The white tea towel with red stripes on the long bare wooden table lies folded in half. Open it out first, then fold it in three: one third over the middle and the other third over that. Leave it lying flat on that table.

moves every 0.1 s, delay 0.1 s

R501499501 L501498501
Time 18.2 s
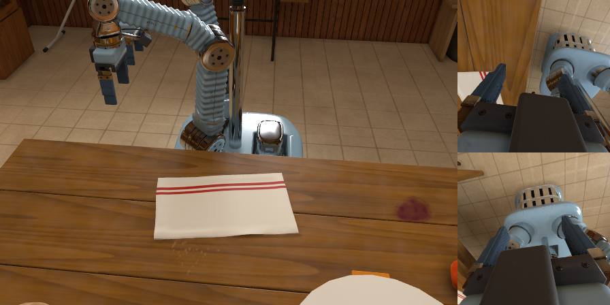C539 R422660576500600500511500599094e473624634 L430640485500600500510500599094e491623515

R501496501 L501495501
R501489500e500491500 L501489500e500491500
R501482500e500482500 L501482500e501482501
R501480500e501478501 L501480501e502478501
R501485501e501485501 L501485501e501485501
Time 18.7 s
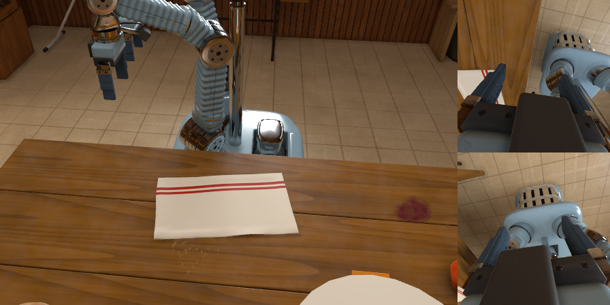C539 R422656576500600500511500599094e473621634 L430635485500600500510500599094e490620515

hold
hold
hold
L511504478493491508500
L520511455488483514500
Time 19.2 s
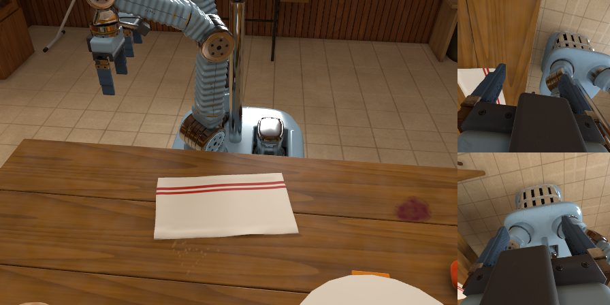C539 R422654577500600500511500599094e473617634 L429633484500600499510501600094e491616515

L528515442490478511500
L527516440498477503500
L527516440503476498500
L530517442504476497500
L537518448505474497500
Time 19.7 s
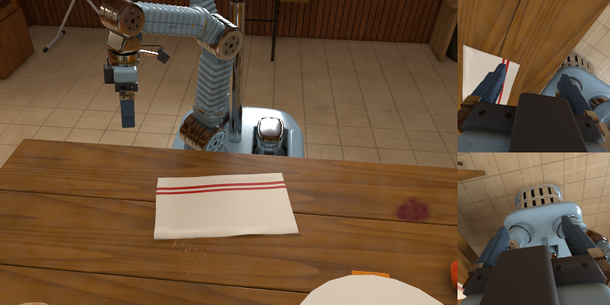C539 R422653576500600500511500599094e473617634 L442641457492599490472507596094e495616518

L545520455505472497500
L554520467504471498500e492499497
L560520479503471498497
L564519493502472499500
L564518504502473499500
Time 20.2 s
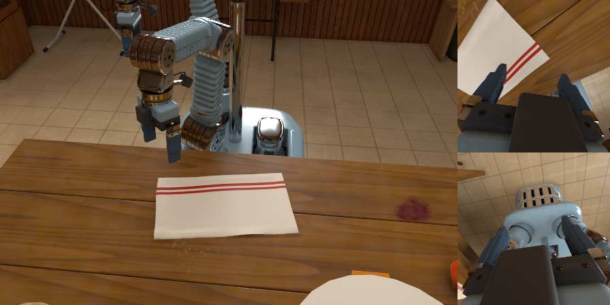C539 R422653576500600500511500599094e473617634 L462651440498600496436502577091e490616513

L564517512501475500500
L564516515501476500500
L565516517502476500500e502500520
L560515516502478500500
L540510511501485499500
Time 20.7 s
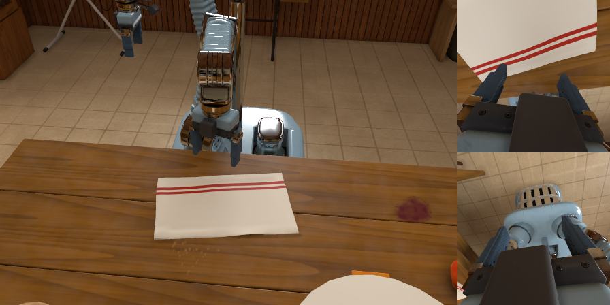C539 R422653576500600500511500599094e473617634 L493660444499600499410500543091e494616523

L517503505
L503499502500499499500
hold
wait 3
L501497500
hold
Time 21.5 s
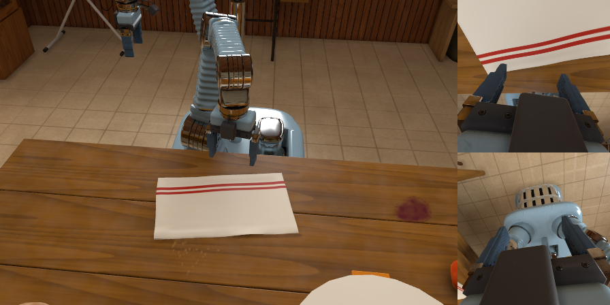C539 R422653576500600500511500599094e473617634 L503663447500600500405500531091e494616525

hold
hold
L500508491497509500500
L499518481495518500500
L499524474494524501500
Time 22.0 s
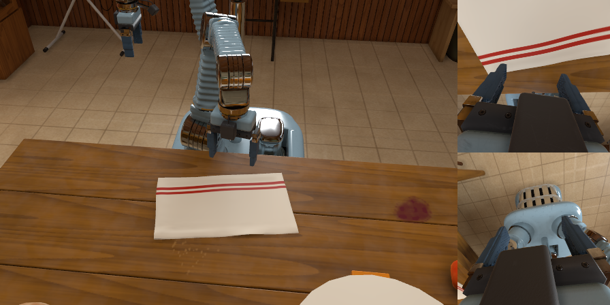C539 R422653576500600500511500599094e473617634 L503663447500600500405500532091e494616525

L499524473493524503500
L500522476494522504500
L500519480496519505500
L501516486497514504500
L501513492498508503500
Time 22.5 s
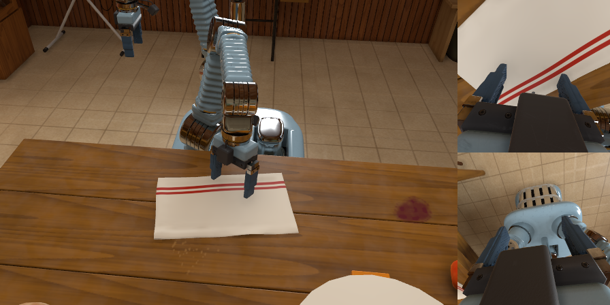C539 R422653576500600500511500599094e473617634 L503675434493599491425500567091e500617518

L501510497
L500508500500501500500
L500505501
hold
hold
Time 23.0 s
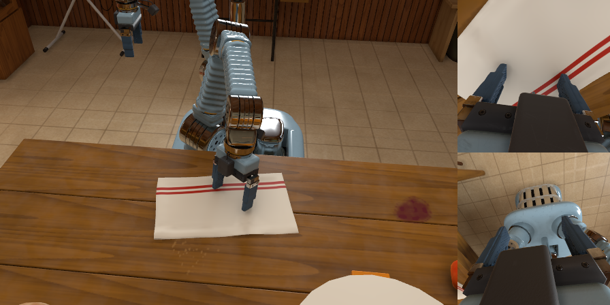C539 R422653576500600500511500599094e473617634 L503681431490599491431500572091e501618516

L501499501500500500497
L501499501500500500496
L501500501500500500508
L500502500500500500503
hold
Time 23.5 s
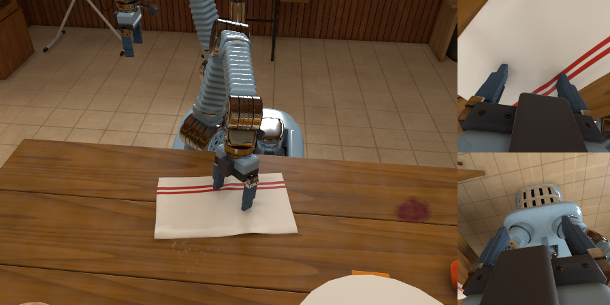C539 R422653576500600500511500599094e473617634 L503681431490599490431500572090e501618516

hold
hold
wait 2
L491502502500492501500
L482502505500484501500
L475502506500480500500
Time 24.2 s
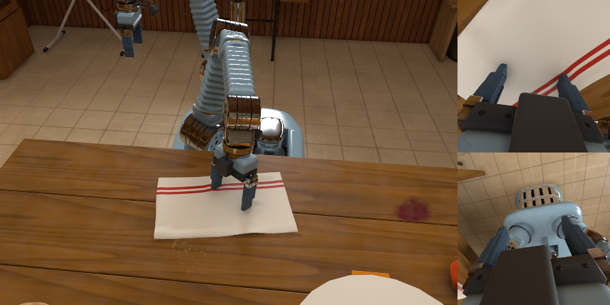C539 R422653577500600500511500599094e473617634 L501681432491599490426500567090e501618517

L475502507500480500500
L475501506500479501500
L475501506500479501500
L474501506500479500500
L474501506500479500500
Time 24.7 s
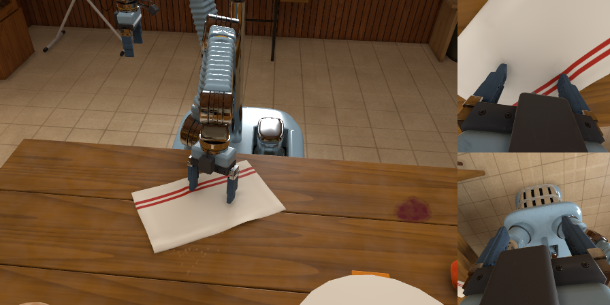C539 R422653577500600500511500599094e473617634 L489681435495599488408500539090e496616521

L474501505500479501500e484498506
L475501505499479501500e484498504
L475501504500479500500
L474501504500479500500
L474501504500479500500
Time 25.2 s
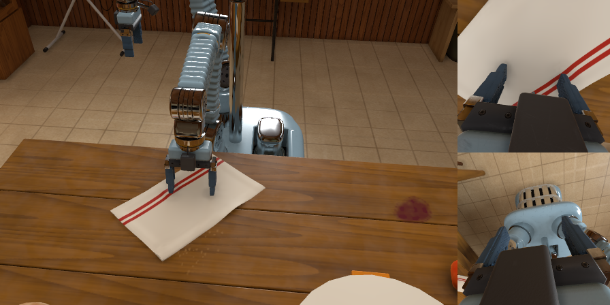C539 R422653577500600500511500599094e473617634 L477681437500599486400500504090e489615524

L475501504500479500500
L474501504500479500500
L474501503500479500500
L475501502500479500500
L475501502500480500500
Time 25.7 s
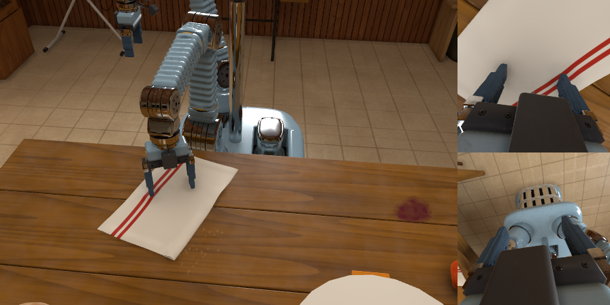C539 R422653577500600500511500599094e473617634 L466681438504599487404500473090e483615523

L475501502500480500500
L476501502500480500500
L484501501500486500500
hold
hold
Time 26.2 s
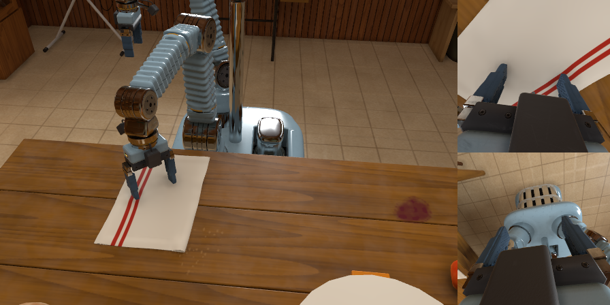C539 R422653577500600500511500599094e473617634 L455681439508599488417500444090e478615520

hold
L496490507499506500490
L491480514498512500490
L484476525500520502490
L480480531503525504474
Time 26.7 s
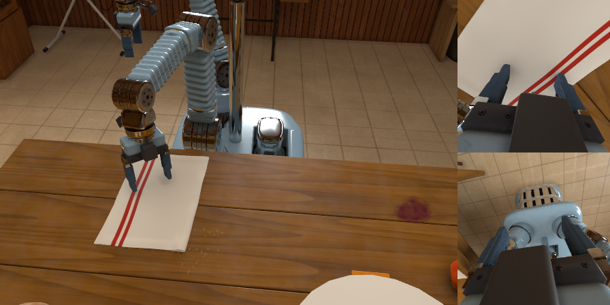C539 R422653576500600500511500599094e473617634 L452677442507599486412499452080e479615523

L477484536507529503500e513500511
L477485536508530502480
L476486536509530500500
L478487535508528499500
L485491523506519499500
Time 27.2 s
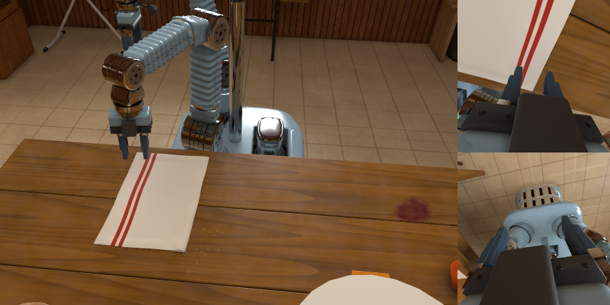C539 R422653577500600500511500599094e473617634 L442670458499600495400499494040e486615528

L494495510
hold
hold
L502512500
L504525500500500501500
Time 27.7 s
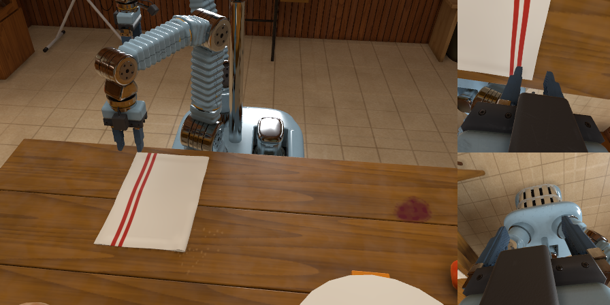C539 R422653577500600500511500599094e473617634 L438669463500600500401500511040e487615526

L504529500500501502500
L503522500
L502516501
L501511501500500501496
L502505501
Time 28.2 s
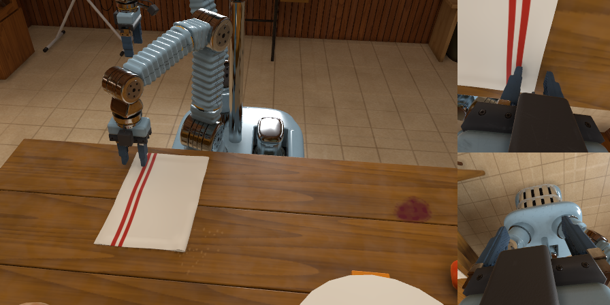C539 R422653576500600500511500599094e473617634 L439681463498600501401498512037e488615526

L503501500500500500488
L505500500
L507500499500500500490
L509500499500500501490
L508500500500500501493
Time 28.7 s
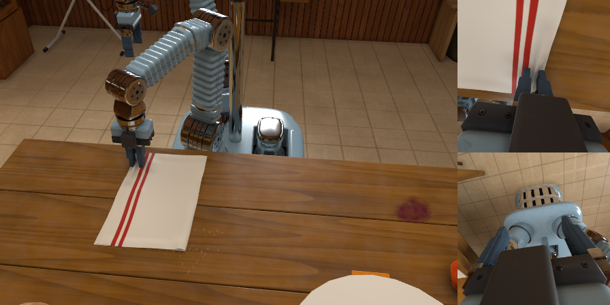C539 R422653577500600500511500599094e473617634 L441682463498600500401498512013e489615527

L509500500500500502493
L508500500
L506499500500500501495
L503497500
L504492500e498500503
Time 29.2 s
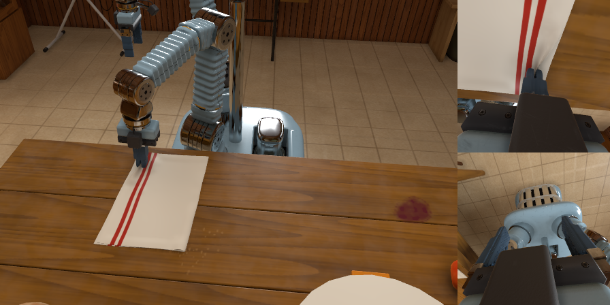C539 R422653577500600500511500599094e473617634 L444681463496600500401496512002e490615529

L505487500e498500504
L506484500
L505485500
L504490500
hold
